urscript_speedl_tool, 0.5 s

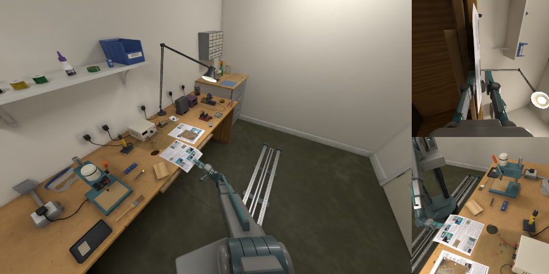R -83 835 675, -82 -29 49, 25 -96 -15, 19. Base. Camera 816, 0 66 76, 100 0 0

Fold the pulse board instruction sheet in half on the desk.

speedl(in_tool([0.000, 0.002, 0.058, 0.00, 0.00, 0.00]), a=5)
rq_move(205)
set_base([0.000, 0.000, 0.000])
